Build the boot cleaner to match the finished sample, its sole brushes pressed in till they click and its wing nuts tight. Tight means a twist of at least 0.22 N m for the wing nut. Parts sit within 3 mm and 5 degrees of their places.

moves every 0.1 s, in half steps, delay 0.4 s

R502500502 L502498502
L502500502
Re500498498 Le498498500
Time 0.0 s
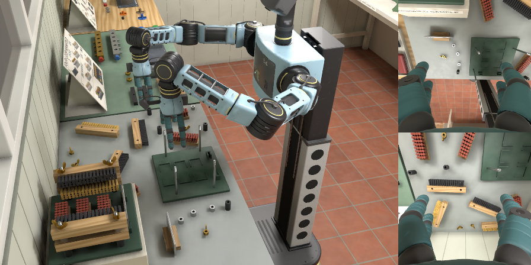C536 R441708611500600500525500403112t519434631i519566631m481566631r481434631e483675671 L475690520500600500475500597112t519566631i519434631m481434631r481566631e542667504

hold
Re500488502 Le502486496
Re500484504 L504500502e504482496
Re500480504 Le506478494
R504502504e500480504 Le504478494
Re500476504 Le504472494
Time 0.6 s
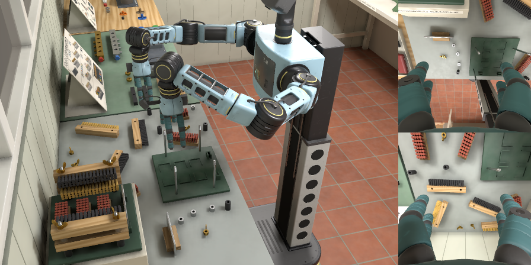C536 R441708611500600500525500403112t519434631i519566631m481566631r481434631e483675671 L475690520500600500475500597112t519566631i519434631m481434631r481566631e542667504

Re500476504 Le504470494
R502500502e500474504 Le506470492
Re502472502 Le504468494
Re502470502 Le506466494
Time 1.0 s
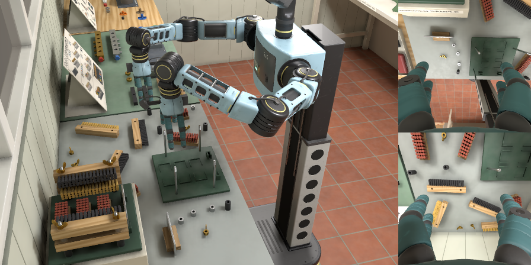C536 R441708611500600500525500403112t519434631i519566631m481566631r481434631e483672672 L475690520500600500475500597112t519566631i519434631m481434631r481566631e544664503

Re502472502 L502498502e504468496
Re502476500 Le502472498
Re502478500 Le502476498
R502498504e502482500 Le500480500
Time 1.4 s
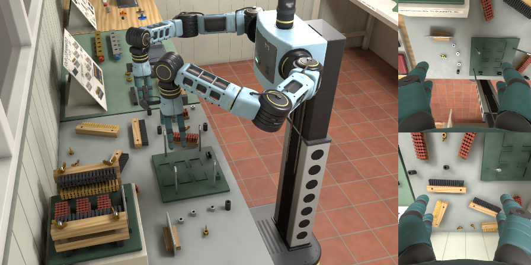C536 R441708611500600500525500403112t519434631i519566631m481566631r481434631e483668674 L475690520500600500475500597112t519566631i519434631m481434631r481566631e545659501

R502496504e502488500 L502496502
Re500492496
hold
hold
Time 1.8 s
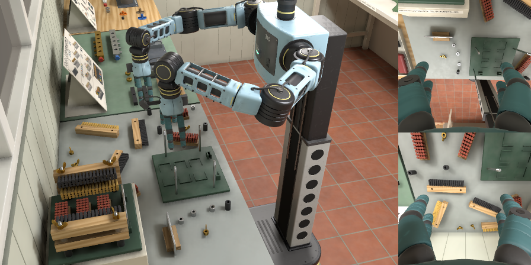C536 R441708611500600500525500403112t519434631i519566631m481566631r481434631e483663674 L475690520500600500475500597112t519566631i519434631m481434631r481566631e546653500

hold
R504494526t500504500i500496500m500496500r500504500 L504498526500504500500t500495500i500505500m500505500r500495500
R504494554t500512500i500488500m500488500r500512500 L506500554500508500500t500488500i500512500m500512500r500488500
R506508596t500512500 L508520594500512500500t500488500i500512500m500512500r500488500
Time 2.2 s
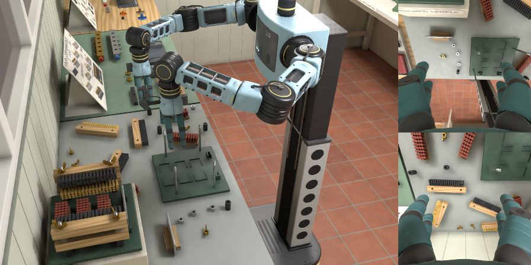C536 R441708611500600500525500403112t519434631i519566631m481566631r481434631e483662675 L475690520500600500475500597112t519566631i519434631m481434631r481566631e547651500

R505528628t500511500i500489500m500489500r500511500 L509542624500514500500t500489500i500511500m500511500r500489500
R505548648t500511500i500489500m500489500r500510500 L509564640500516500500t500489500i500511500m500511500r500489500
R505560652t500511500i500489500m500489500r500511500 L509576644500516500500t500489500i500511500m500511500r500489500
R505564638t500511500i500490500m500490500r500511500 L509584642500516500500t500489500i500511500m500511500r500489500
R505560616t500504500i500490500m500490500r500510500 L509588642502514502500t500500499i500500499m500500499r500500499
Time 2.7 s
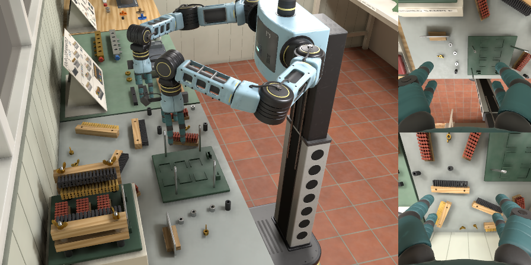C536 R442708618500600500525500403096t519445631i519556632m481556632r481444632e484662682 L475691527500600500479500598096t519555631i519444631m481444631r481556631e545652501

R504552584t500504500i500496500m500496500r500504500 L511592638502514502500t500494500i500510500m500510500r500490500
R504540558t500503500i500496500m500496500r500504500 L511592638502514502500t500496500i500504500m500504500r500496500
R504524530i500497499m500496499r500504499 L509594636502514500500i500505500m500505500r500495500
Rt500510499i500485498m500485498r500516498 L509596634502514500500t500494499i500509499m500509499r500491499
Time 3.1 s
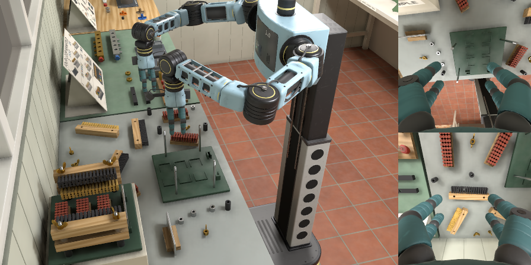C536 R442717642500600500525500403070t519458631i519544632m481544632r481456632e490666702 L476703551500600499488501599070t519542631i519456631m481456631r481544631e538657507

R502502504t500504499i500495499m500495499r500505499 L507598632502514502500t500486497i500521496m500521496r500478496
Rt500498500i500502500m500502500r500498500 L509600632502514502500t500501500i500499500m500499500r500501500
L507602630502514502500i500493501m500493501r500507501
Rt500497500 L507602626502514502500
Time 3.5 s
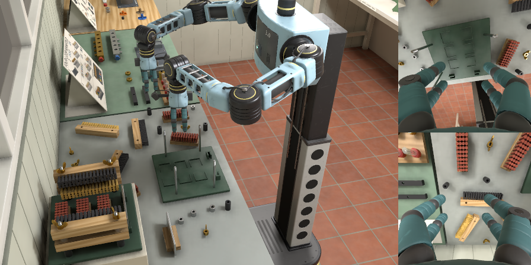C536 R442725654500600500525500403060t519462631i519539631m481538631r481462631e495668710 L477719574500600499496501600060t519538631i519461631m481461631r481539631e528664517

R504498498 L507598614502514504500
L508588596500512504500
Rr500499500 L506572570500510504500
L504554546502508502500
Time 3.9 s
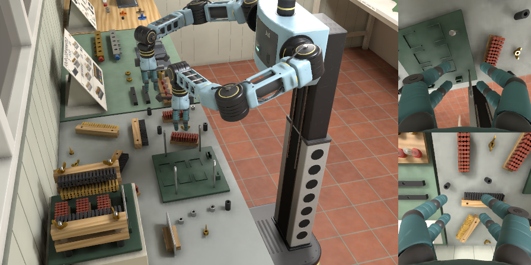C536 R442725655500600500525500403055t519464631i519535631m481535631r481465631e495668710 L478736597501600499504501600051t519534631i519468631m481468631r481532631e520672534

L502530522
L502514508
hold
L502500498500500502500
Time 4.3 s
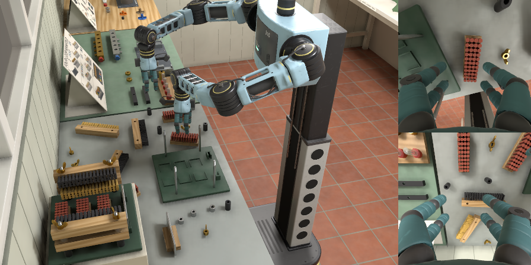C536 R442725655500600500525500403058t519463631i519537631m481536631r481464631e495668710 L478751614501600499511501599058t519537631i519463631m481463631r481537631e518679552

hold
hold
hold
hold
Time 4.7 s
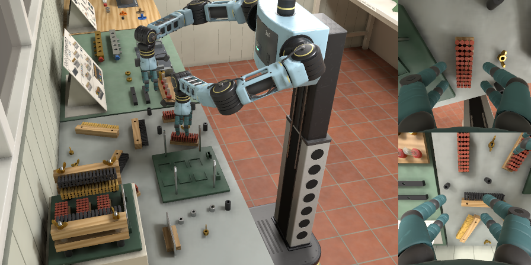C536 R442725655500600500525500403058t519463631i519537631m481536631r481463631e495668710 L478756618500600500513500599058t519537631i519463631m481463631r481537631e519681555

R504496498 L504498496
R506496496
hold
R504498498 L504498498
hold
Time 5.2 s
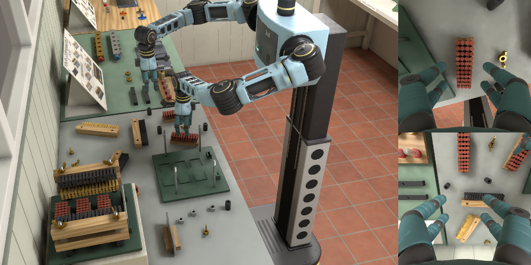C536 R442725655500600500525500403058t519463631i519537631m481536631r481463631e495668710 L478756617500600499513501599058t519537631i519463631m481463631r481537631e519681555

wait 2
L502516498
L502534498502502500500
L502546498
L502546498
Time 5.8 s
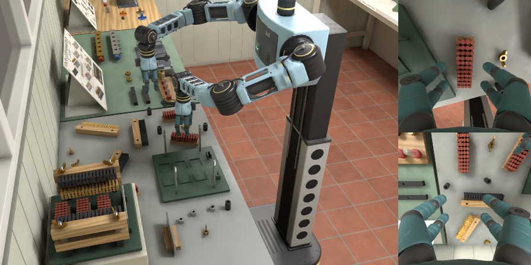C536 R442725655500600500525500403058t519463631i519537631m481536631r481463631e495668710 L479755617500600499513501599058t519537631i519463631m481463631r481537631e519681555

L502536498
L504526500
hold
hold
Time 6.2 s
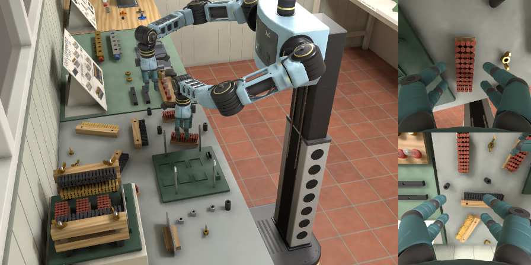C536 R442725655500600500525500403058t519463631i519537631m481536631r481463631e495668710 L478760617500600500514500599058t519537631i519463631m481463631r481537631e519683556

L502500498
hold
hold
Lt500488500i500512500m500512500r500488500
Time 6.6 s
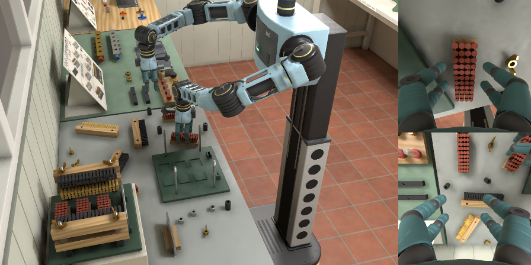C536 R442725655500600500525500403058t519463631i519537631m481536631r481463631e495668710 L478765617500600500514500599058t519537631i519463631m481463631r481537631e520685558

hold
Lt500488500i500512500m500512500r500488500
Lt500498500i500504499m500504499r500496499
Lt500490497i500516495m500516495r500484495
Lt500482493i500527489m500527489r500473489
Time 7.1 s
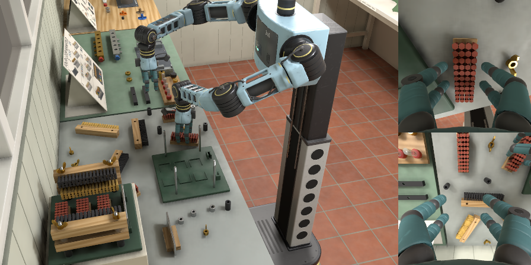C536 R442725655500600500525500403058t519463631i519537631m481536631r481463631e495668710 L478765617500600500514500599047t519531631i519468632m481468632r481532632e520685558

Lt500476491i500534484m500534484r500465484
Lr500467484
L504494498m500534484
L504488498t500479492i500534484
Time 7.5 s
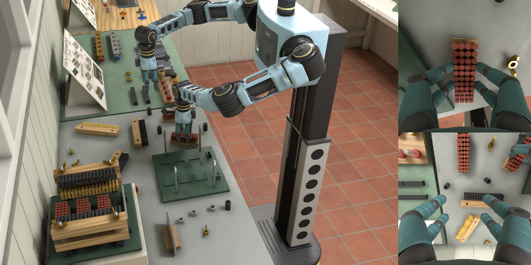C536 R442725655500600500525500403058t519463631i519537631m481536631r481463631e495668710 L478766617500600500514500599030t519523630i519477630m481477630r481523631e520685558

L502476498
L502460498
L502448498
L502442498
L502452498
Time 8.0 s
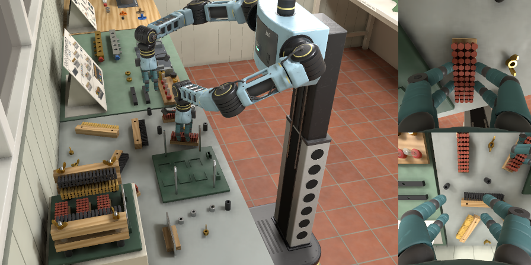C536 R442725655500600500525500403058t519463631i519537631m481536631r481463631e495668710 L478765617500600500514500599029t519522630i519477630m481477630r481522630e520685557

L504470498
hold
hold
L502498500
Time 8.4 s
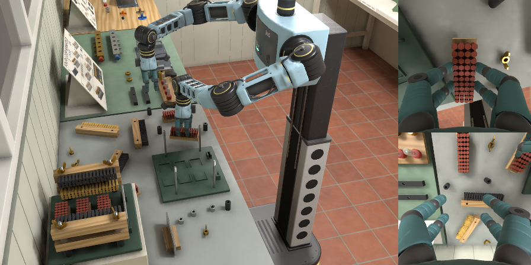C536 R442725655500600500525500403058t519463631i519537631m481536631r481463631e495668710 L478757617500600500514500599029t519522630i519477630m481477630r481522630e519682555

hold
hold
R522502504 L500472492500482500500
R544512512 L496442482500460500500
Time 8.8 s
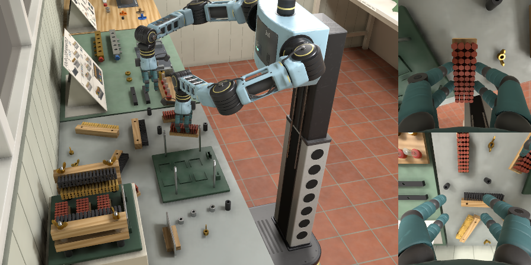C536 R442725655500600500525500403058t519463631i519537631m481536631r481463631e495668710 L478754617500600500514500599029t519522630i519477630m481477630r481522630e518680554

R568538518 L492406464500432500500
R584568524 L490382444500414500500
R588594524 L494376422500400500500
R584608524 L502384406500392498500
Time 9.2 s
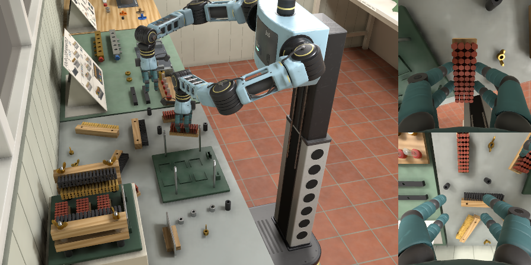C536 R442725655500600500525500403058t519463631i519537631m481536631r481463631e495668711 L478754617500600500514500599029t519522630i519477630m481477630r481522630e518680554

R572604520500500500500 L514408392498388498500
R558592516 L527436384498388498500
R542572510 L539472378498388498500
R526552506 L551508378500388498500
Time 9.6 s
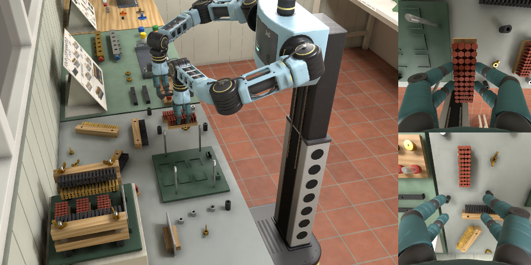C536 R455735659500600500525500403058t519463631i519537631m481536631r481463631e502670718 L477736609499600501468499595029t519522630i519477630m481477630r481522630e518674544

R514530502 L561550382500392498500
R508514500 L562584392500398498500
L554604416500414498500
L542608442498432498500
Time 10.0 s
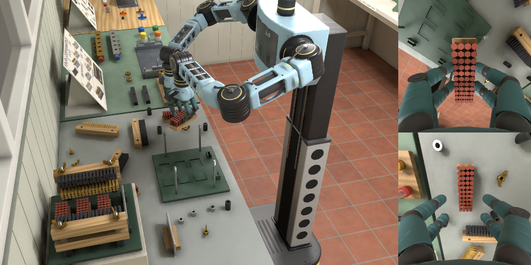C536 R465751662500600500525500403058t519463631i519537631m481536631r481463631e507674722 L480723591499600500417499556029t519522630i519477630m481477630r481522630e523671527

L528594466498454498500
L516572484498470498500
L508542494
L504518498500494500500
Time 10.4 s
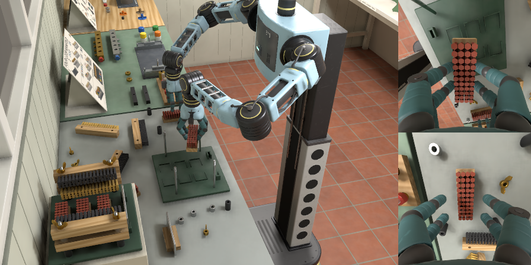C536 R467755662500600500525500403058t519463631i519537631m481536631r481463631e508675722 L489735573499600501400499499029t519522630i519477630m481477630r481522630e537677512

hold
hold
hold
hold
